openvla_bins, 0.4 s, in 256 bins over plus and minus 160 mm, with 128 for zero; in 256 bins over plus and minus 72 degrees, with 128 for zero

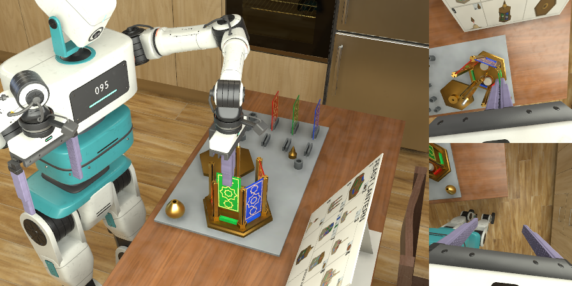R -352 103 1234, 1 79 61, -57 50 -65, 128. L 35 93 1423, 1 79 61, -38 57 -73, 2. Base. Camera 1997, -1 -79 -61

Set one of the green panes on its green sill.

128 128 128 128 128 128 255 128 134 133 128 128 128 6 128 128 128
